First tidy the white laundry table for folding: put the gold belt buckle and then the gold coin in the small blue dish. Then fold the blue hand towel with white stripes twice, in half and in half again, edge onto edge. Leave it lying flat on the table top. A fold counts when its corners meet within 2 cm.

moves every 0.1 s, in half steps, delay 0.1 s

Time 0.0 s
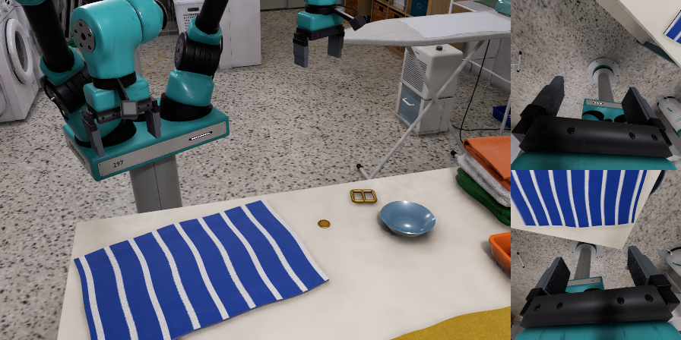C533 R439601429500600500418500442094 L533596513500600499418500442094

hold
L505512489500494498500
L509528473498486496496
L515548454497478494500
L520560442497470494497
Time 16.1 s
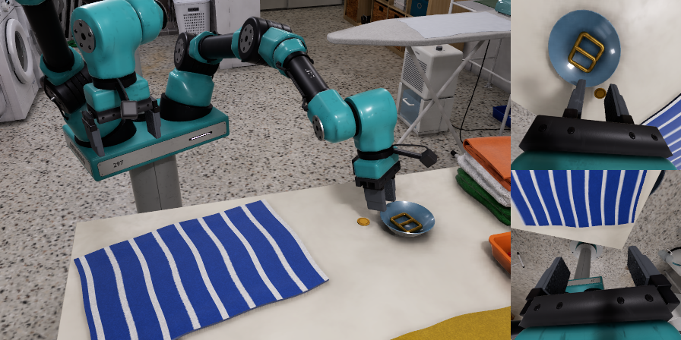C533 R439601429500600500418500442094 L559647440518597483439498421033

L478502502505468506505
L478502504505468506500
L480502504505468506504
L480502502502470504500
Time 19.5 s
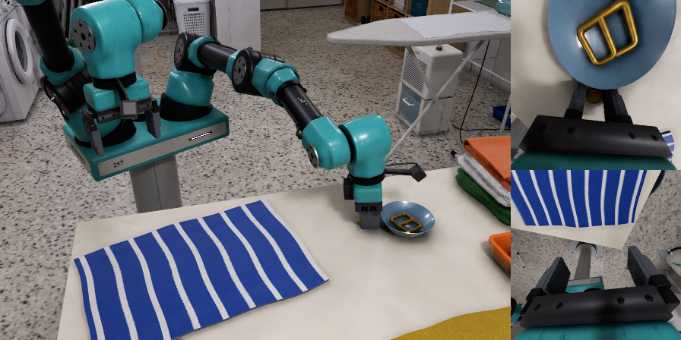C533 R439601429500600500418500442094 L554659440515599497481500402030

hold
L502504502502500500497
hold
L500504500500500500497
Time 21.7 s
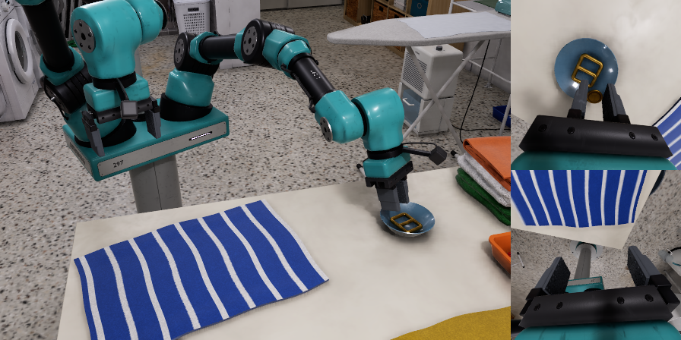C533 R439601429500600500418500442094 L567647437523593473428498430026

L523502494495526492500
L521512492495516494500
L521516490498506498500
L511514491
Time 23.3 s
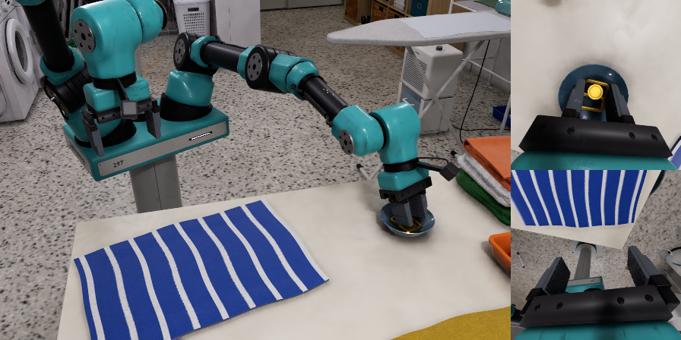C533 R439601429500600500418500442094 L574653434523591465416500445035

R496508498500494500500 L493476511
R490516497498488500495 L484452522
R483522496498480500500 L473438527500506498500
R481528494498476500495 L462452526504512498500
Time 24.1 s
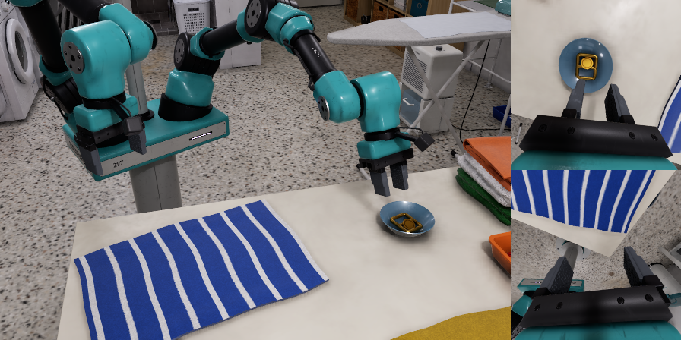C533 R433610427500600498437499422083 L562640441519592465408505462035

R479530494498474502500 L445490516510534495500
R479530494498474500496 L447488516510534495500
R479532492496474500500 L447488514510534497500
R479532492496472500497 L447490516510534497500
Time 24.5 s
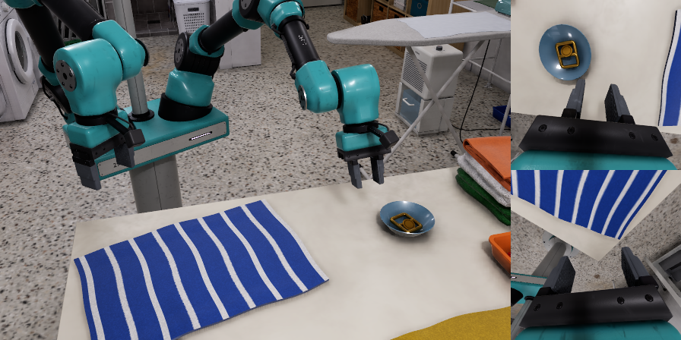C533 R428617425500600496453497412076 L550637445514593467401511487035

R479532492498472500500 L447492516510534495500
R479530494498474500497 L447494514510534495500
R479532494498474500500 L449496515510534495500
R477530492498474500497 L449500515510534497500
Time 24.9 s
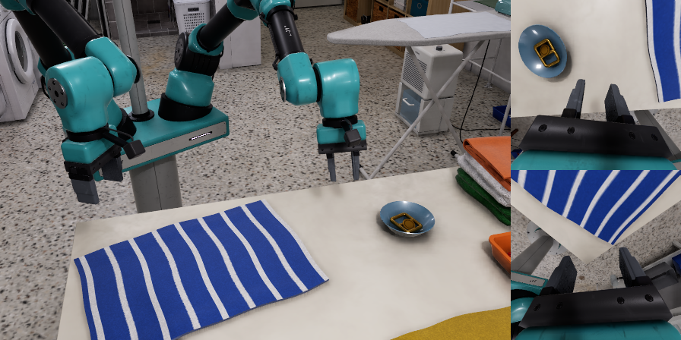C533 R424624424501600495473495404070 L539636448510595471402514514035

R477530492498474500500 L449502515510534497500
R479532494498472500496 L449504515510534495504
R479532494498472500500 L443506516510536495500
R479532494498474502497 L443510516510534495505
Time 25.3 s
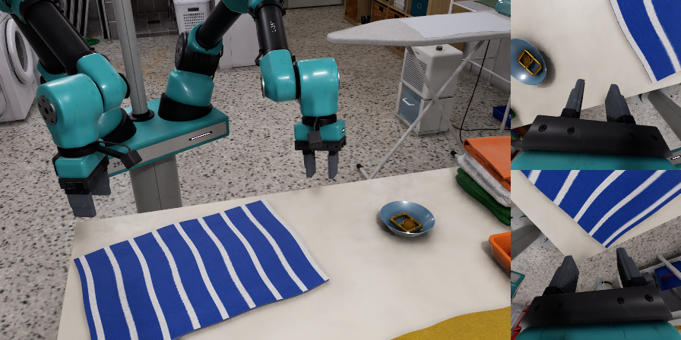C533 R419631422502600494494494400063 L528636452506597475410516540039

R479530492496474500500 L446512518510534495500
R481530492496474500497 L446516518510534497503
R479530492498474500500 L446520518510534497500
R479532494498472500497 L445524516510534495500
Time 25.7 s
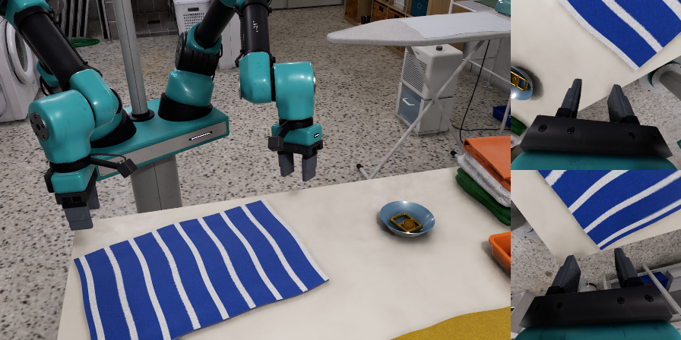C533 R415638421503600492513492401057 L516639456504598481424515563044

R479532494498472500500 L445522516510534495500
R479530494498474500497 L449522515510534495505
R481526494498478500500 L451522515510532495500
R483522496498482502500 L455522515508528497500
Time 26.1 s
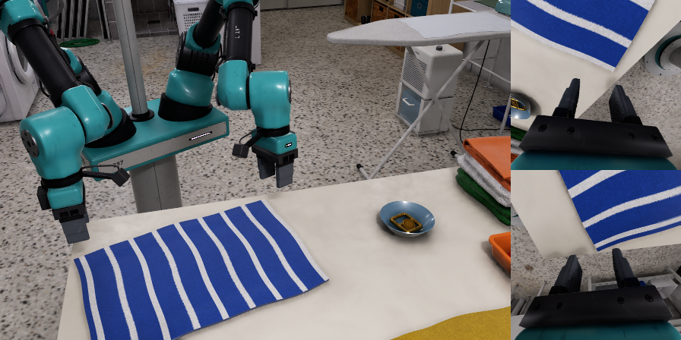C533 R410645419504600491533490406051 L504644459504599487443513581049

R487518495498486500500 L465516512506522497500
R494512497498490500500 L477510508506516497500
R498506498500494500500 L488506503
R498504500
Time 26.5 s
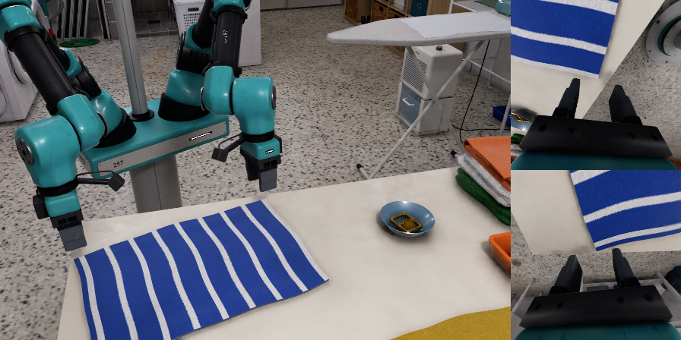C533 R408648419505599491542490410051 L497648462505599491457511589049

L498500500500502500500
R500500500
hold
hold
R508520495498500500486 L499520490500498500488
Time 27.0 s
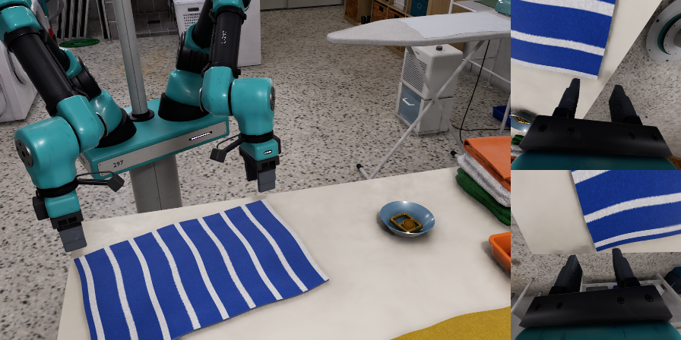C533 R408648419505599491543490410051 L497648462505599491458510590049

R515538488498500500481 L496538480500498500483
R515542490 L496542482500500500500
R510532495500500500500 L499532488
R506526497 L499528494
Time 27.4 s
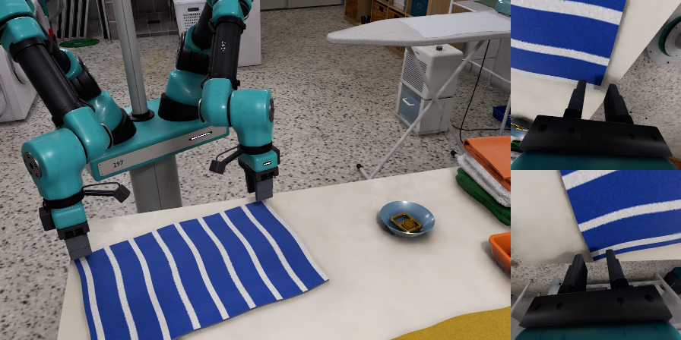C533 R410654417505599490543489410032 L496654459505599491457510590032

R502522498 L500522498
R500512500 L500512502
R500504500 L500504500
hold
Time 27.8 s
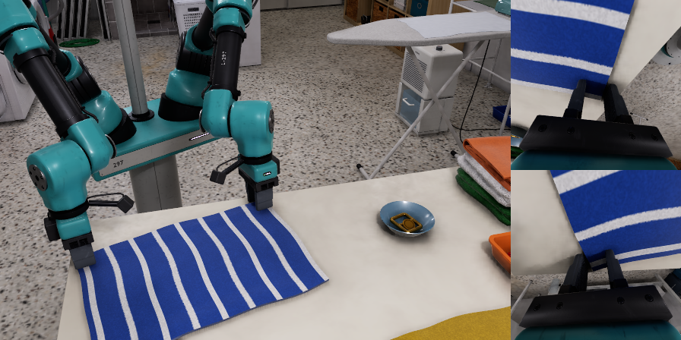C533 R411659417505599490543489410032 L496659458505599491457510590032

hold
hold
R500502500 L500502500
L500504500
R500502500 L500504500
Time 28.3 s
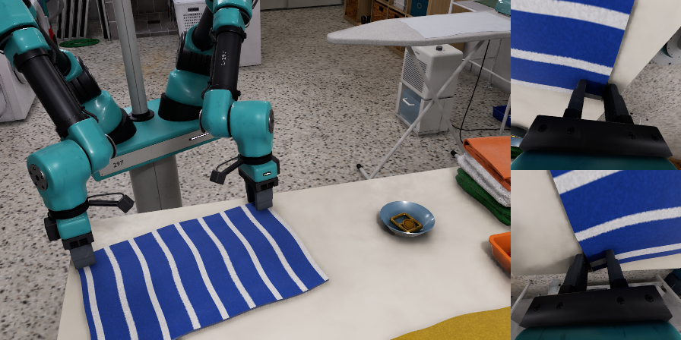C533 R411659417505599490543489410032 L496659458505599491457511590032

R500504500 L500504500
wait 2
R500504498500500500493 L502504498500500500493
R502504496 L504504496
R503504492500500500490 L505504491500500500486
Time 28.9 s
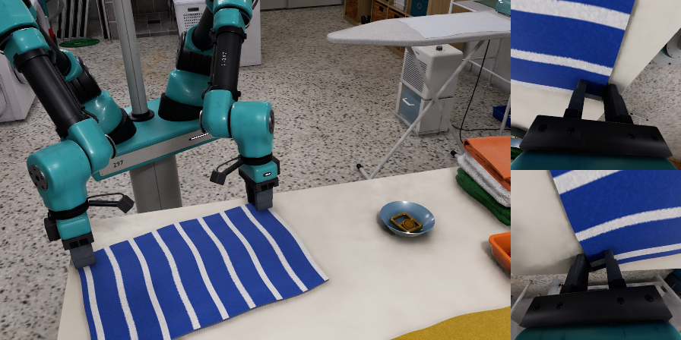C533 R411659416505599490543489410025 L496659458504599490457511590027

R505502491 L503504494
R505504491500500500490 L503504494500500500490
R503504492 L503504492
R503504492500500500493 L505506491502500500494
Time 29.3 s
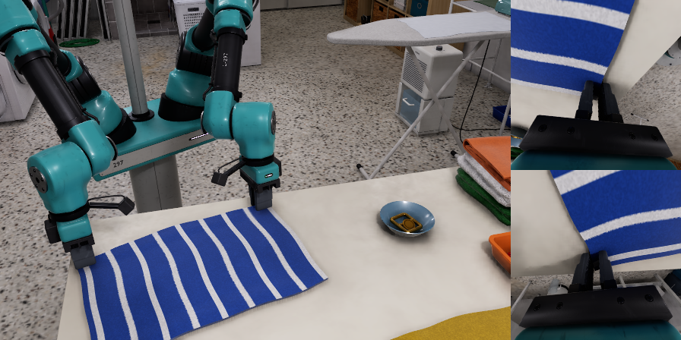C533 R412659415505599490543489410014 L497659456504599490457511590013

R505504491 L505506491
L503506494
R502508498 L502506498500500500500
L500506500500500500497
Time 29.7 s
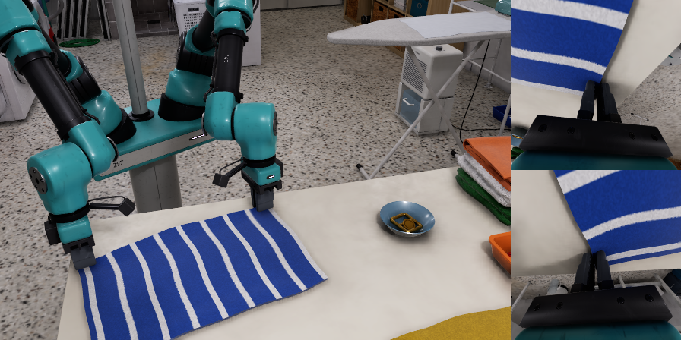C533 R412659413505599490543489410009 L498658455504599490457510590009

hold
hold
R495490511 L495490511
R488474523 L488474523
R484466536 L482466536
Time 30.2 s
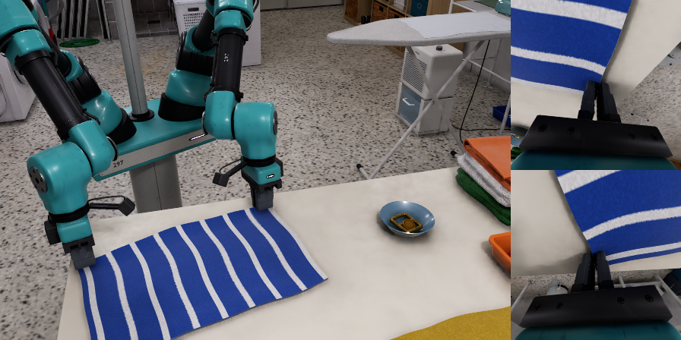C533 R412658414505599490543489410007 L498657455504599490457511590007

R478468544 L478468544
R472476557 L472474557
R467484568 L465484568
R465488572 L465488572
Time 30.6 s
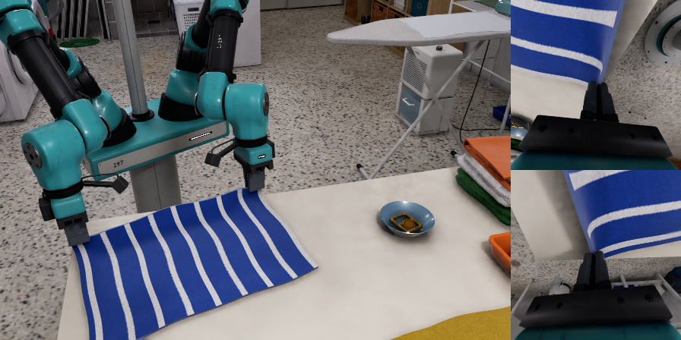C533 R407651424505599490543489410004 L493651465504599490457511590004

R467490568 L469490566
R473492553 L475490551
R484490536 L482488536
R497478508 L497478508500500500500
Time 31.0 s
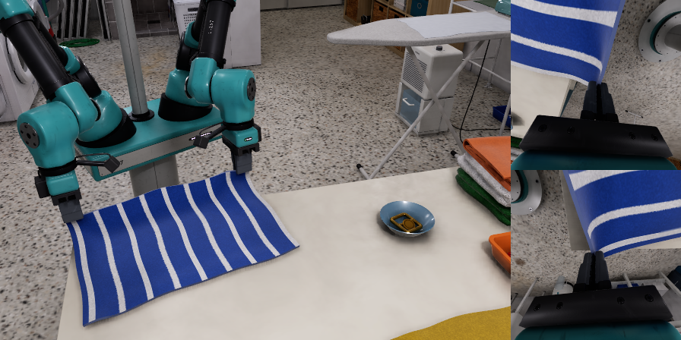C533 R400649438505599490543489410004 L486649479504599490457511590004

R510464481 L510466481
R520458462498500498500 L520460460498500498500
R525462451 L525460449
R528466439498500498500 L532464440498500498500
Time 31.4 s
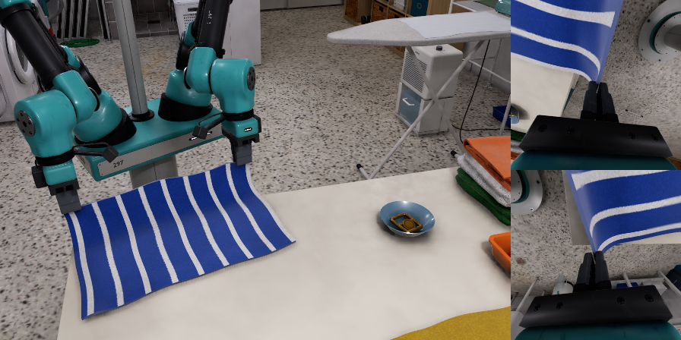C533 R402642435505599489543488410004 L487642477505599489457512590004

R535468428496500498500 L537470428496500498500
R540476421 L540480421496500498500
R540488421496500498500 L540488421496500498500
R540500421496500498500 L538498422496500498500
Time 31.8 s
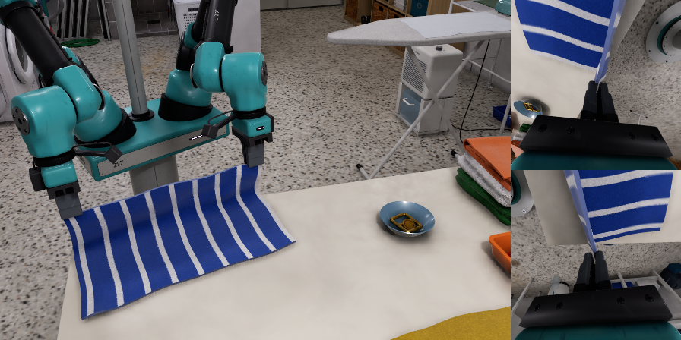C533 R409635421506599487542486411004 L495635462506599487457514589004

R536506424496500498500 L538506424496500496500
R535518430496500498500 L537518430496500496500
R532522436496500498500 L532524436
R525522449496500498500 L525522449496500498500
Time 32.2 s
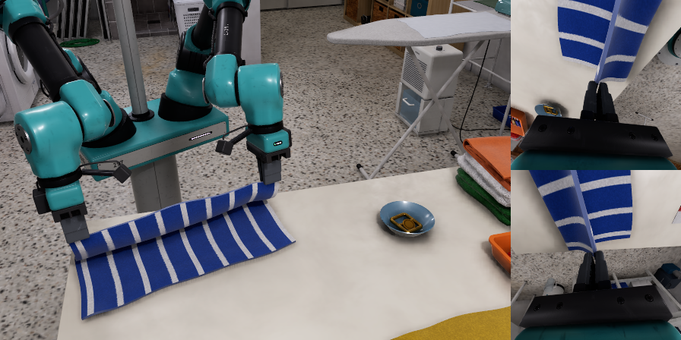C533 R417637404507599485542483411004 L503636445507599485458517589004

R518516464 L518516464
R510508481 L512508481
R503504492 L505506491
hold
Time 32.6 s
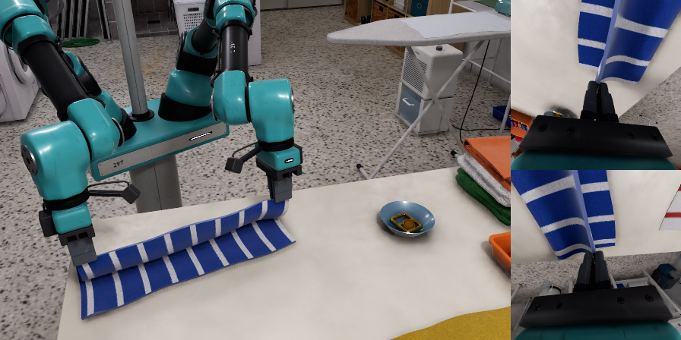C533 R421641396508598484542482411004 L507640437508598483458518589004

hold
hold
hold
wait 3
R507512487 L507512487
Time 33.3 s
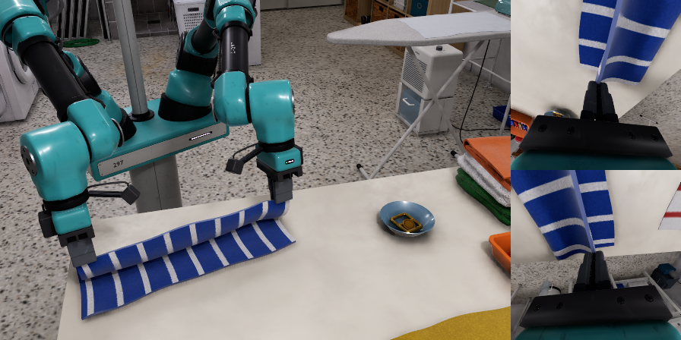C533 R421640396508598483542481411004 L507640436508598483458519589004

R515524472 L514526476
R518536464 L515538470
R517536466 L513536470
R513540472 L512540477
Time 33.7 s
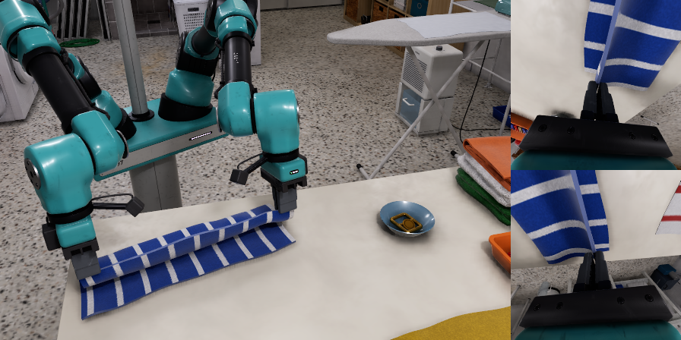C533 R424645391508598483542481411004 L509645432508598483458519589004

R512540481 L510540485
R507536489 L505534491
R503526494498500500507 L501524494500500500509
R501512494 L503512494
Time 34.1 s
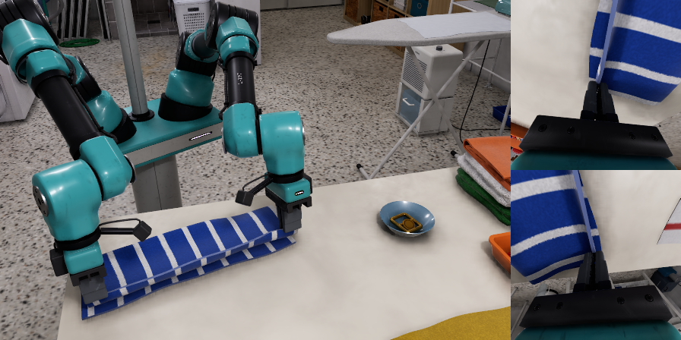C533 R426653386508598483542482411004 L511653429508598483458519589004

R503504494500500500515 L505504491500500500515
R503498492 L505496489
R503498492500500500509 L503496490500500500511
R505496491 L505498491
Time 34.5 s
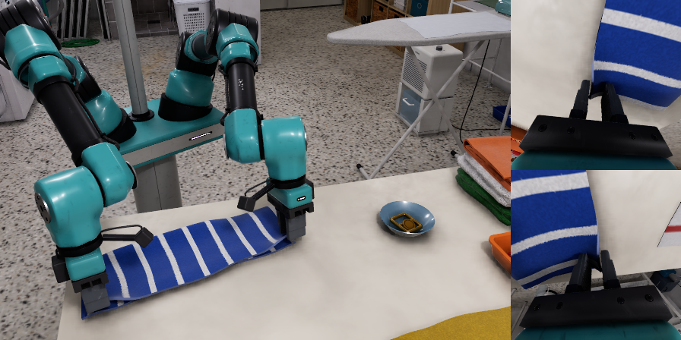C533 R427655385508598483542481411019 L512654427508598483458518589022

R505498491 L505498491
L503498494
hold
hold
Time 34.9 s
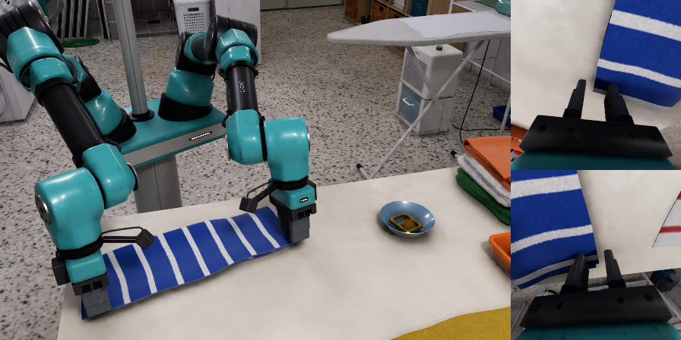C533 R428654383508598483542481411028 L513654425508598483458518589033

hold
R503476494496500496506 L503482494494500497504
R505452487489500495510 L507464487489500495510
R503450490491506495500 L509452487487500493500
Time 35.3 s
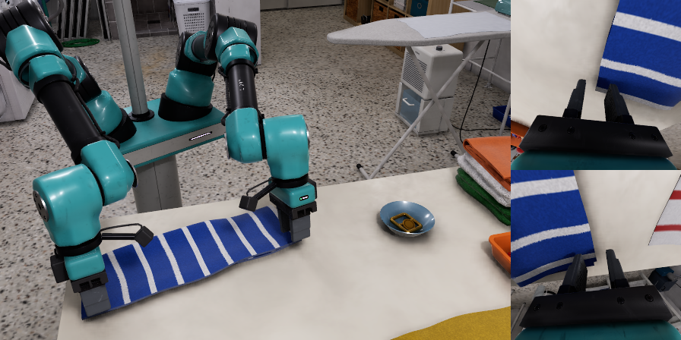C533 R428651382510598480542478412038 L513651424509598480458522588038

R499462494495514494500 L511450491487500493500
R496474498501524494500 L513442505489500495500
R494488503508530495500 L516438520
R492492505512534497500 L520436538
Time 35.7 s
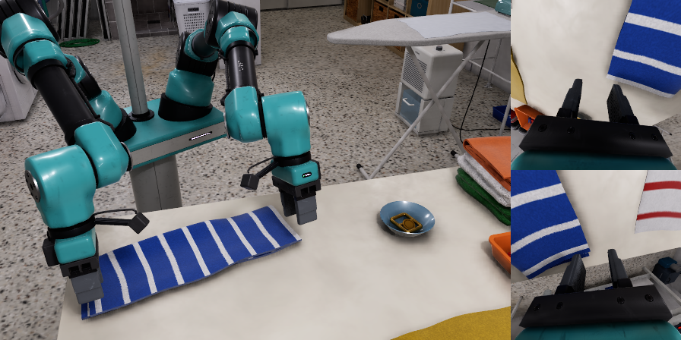C533 R428644381511597478529475407038 L516640424513595472459530586043

R492494505512534497500 L522442552500500500506
R492494505512534497500 L523454566502500502500
R491496507512534497500 L524466574504500502508
R491496507510534497500 L524478578504500502500
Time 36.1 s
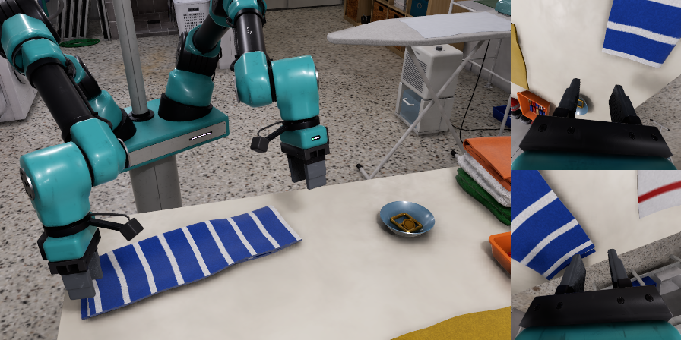C533 R426642382508598484503484401038 L521628436513595473459530586053

R491496507510534497500 L524484580504500502506
R493498507512534497500 L527488582
R493500507512534495500 L526486580502500502505
R491502507512534495500 L524486580504500502500
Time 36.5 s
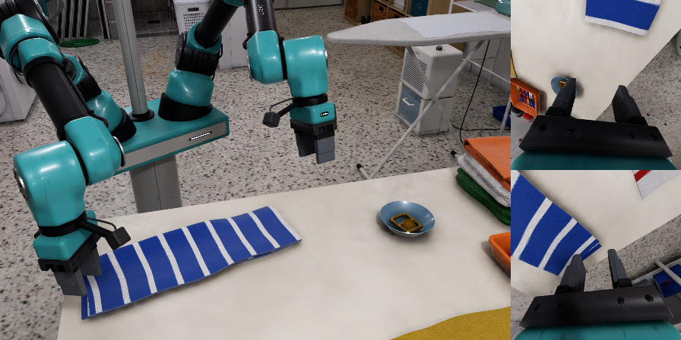C533 R424642384507599490477492403038 L527625453512596475459528587064

R491502507512534497504 L524488580504500502506
R491504507512534497500 L525488582504500502500
R491506509512534497504 L525488582504500504506
R489508507512534497500 L524488580
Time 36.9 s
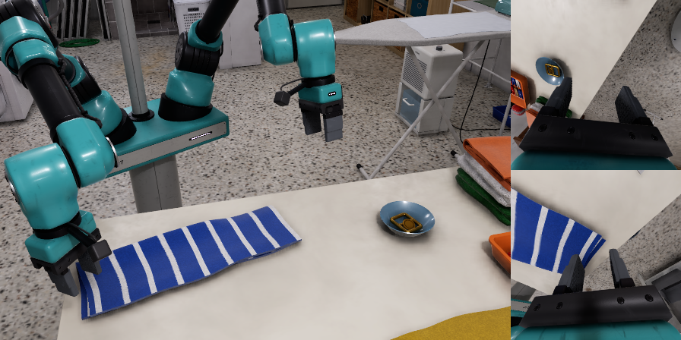C533 R422642385509600496453501412046 L532622471511597477458525587075

R491508507510534497504 L526486580504500502505
R489510507510534497500 L526486580
R491510509512534495504 L524488580504500502506
R491512509512534495500 L525488582
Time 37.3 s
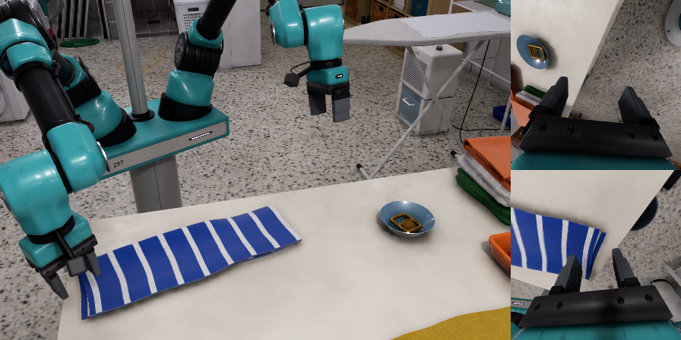C533 R420644387511599502432509428054 L538619489510597479458523588086

R491512507512534497504 L524488580504500502504
R489512507512532497500 L524488572
R491512507510530497500 L518492560502500502500
R494508505506522497500 L515494547502500502500
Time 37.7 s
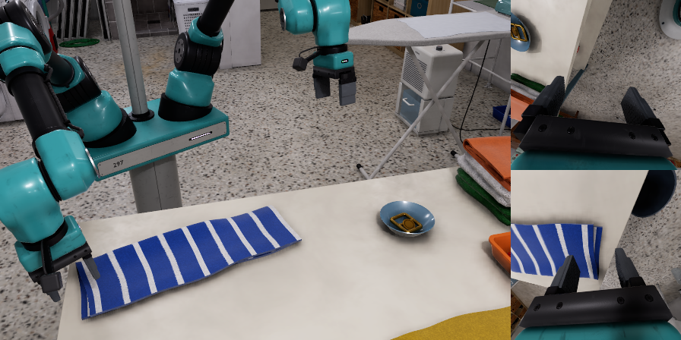C533 R418647389515599507416517448059 L543617505509598481458521588092

R496506502504516498500 L509496531
R498504502504508500500 L506496515
R498502502502504500500 L503498508
hold
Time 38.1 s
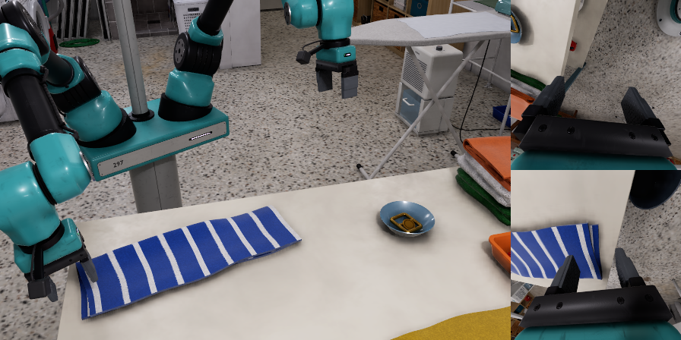C533 R417648390517598508411519458059 L545616511508598482458520589092

hold
hold
hold
R513518505500500500496
R523536512500500500493
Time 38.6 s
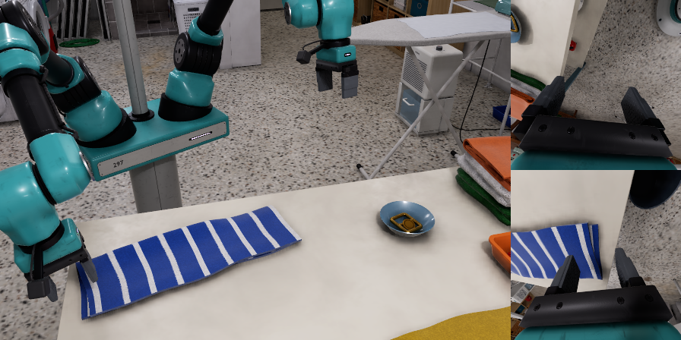C533 R417648390517598508411519458059 L545616511508598482458519589092

R523540512
R515532507
R508528503
R502524502
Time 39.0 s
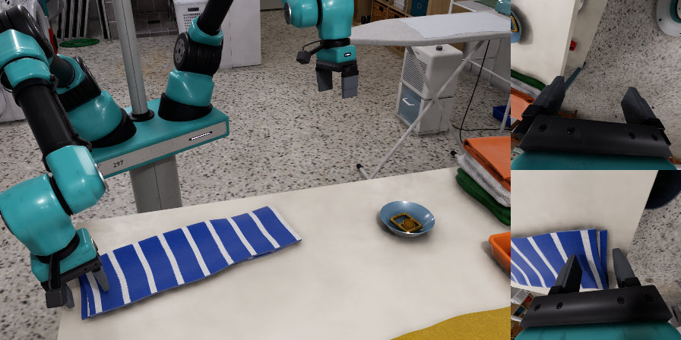C533 R421656392517598508411519458052 L545616511508598482458519589092

R500514500
hold
hold
hold
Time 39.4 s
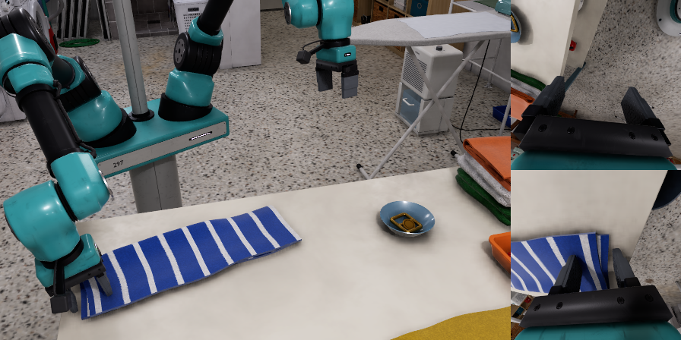C533 R422658392517598508411519458051 L545616511508598482458519589092

R500504500
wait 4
R502504502500500500493
R504502502
R508500503500498498489
R511500505
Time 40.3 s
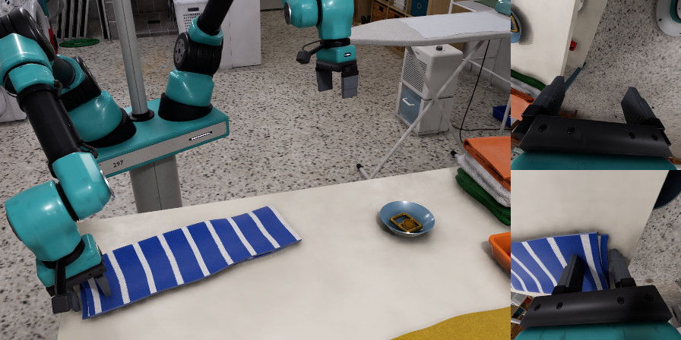C533 R422658392517598508411518458040 L545616511508598482458519589092

R509500505500500500492 L500500500
R508500503
R508500503500500500491
R509502505
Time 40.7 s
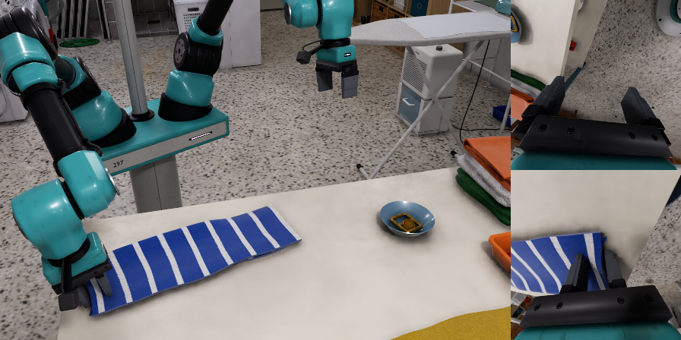C533 R424658393517598508411519457025 L545616511508598482458519589092

R509502505500500500491
R508500503
R509502505502500500492
R509502505
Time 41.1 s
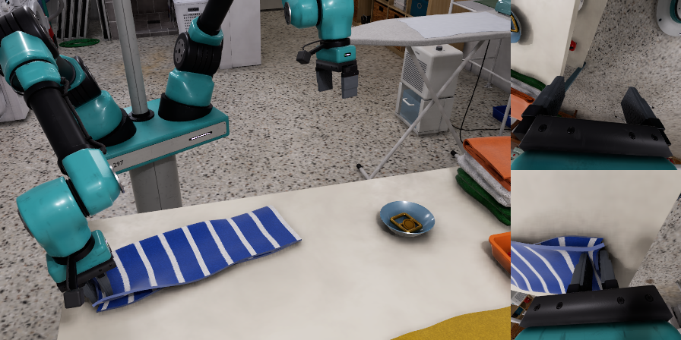C533 R426658394517598508412519457014 L545616511508598482458519589092

R506504503
R504504502
hold
hold
hold
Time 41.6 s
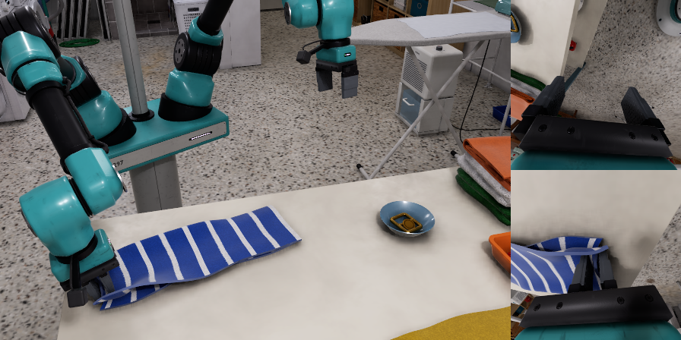C533 R427658394517598509412519457014 L545616511508598482458519589092

R506484503498500502500
R511464505497500506500
R515454508495500509497
R517454510495500509500
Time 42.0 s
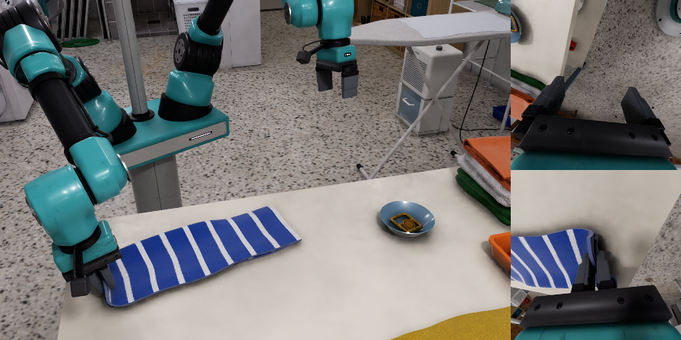C533 R428653395514599507411516457007 L545616511508598482458519589092

R530444515495500509500
R540440520495500511500
R553442525495500513500
R559448528495500513500
